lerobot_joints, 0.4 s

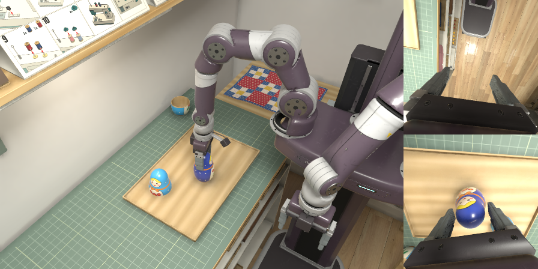R joints 75 27 57 93 -1 4 2, 132 -463 109, 0 1 -100, 97 25 0, 76. L joints -37 24 12 111 0 33 37, 349 -30 298, 0 0 -100, 0 100 0, 94. Torso joints 873. Base. Camera 862 0 1071, -60 -39 -69, -55 84 0
{"right_j1.pos": 75.2, "right_j2.pos": 26.5, "right_j3.pos": 57.1, "right_j4.pos": 92.9, "right_j5.pos": -1.2, "right_j6.pos": 3.7, "right_j7.pos": 1.7, "right_grip.pos": 81, "left_j1.pos": -37.0, "left_j2.pos": 23.6, "left_j3.pos": 12.2, "left_j4.pos": 111.3, "left_j5.pos": 0.0, "left_j6.pos": 33.0, "left_j7.pos": 36.9, "left_grip.pos": 100, "t1.pos": 873.1, "forward.pos": 0.0, "left.pos": 0.0, "turn_left.pos": 0.0}

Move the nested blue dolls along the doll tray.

{"right_j1.pos": 75.2, "right_j2.pos": 25.2, "right_j3.pos": 58.6, "right_j4.pos": 94.3, "right_j5.pos": -0.2, "right_j6.pos": 0.1, "right_j7.pos": 0.8, "right_grip.pos": 81, "left_j1.pos": -36.9, "left_j2.pos": 23.5, "left_j3.pos": 12.3, "left_j4.pos": 111.3, "left_j5.pos": 0.0, "left_j6.pos": 32.9, "left_j7.pos": 36.8, "left_grip.pos": 100, "t1.pos": 873.4, "forward.pos": 0.0, "left.pos": -0.1, "turn_left.pos": 0.0}
